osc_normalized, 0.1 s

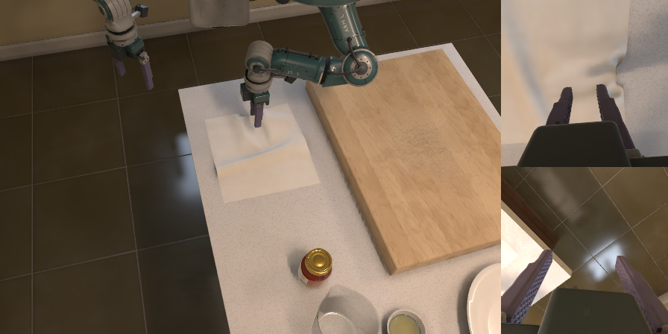R 300 -130 152, 0 0 -100, 0 -100 0, 80. L 184 165 61, -2 -1 -100, -69 -72 2, 30. Camera 836 514 1029, -45 -25 -86, -52 86 2

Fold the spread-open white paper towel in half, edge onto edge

[0.000, 0.000, 0.000, 0.000, 0.000, 0.000, -1.00, -0.058, -0.058, -0.048, 0.000, 0.000, 0.000, 0.25]
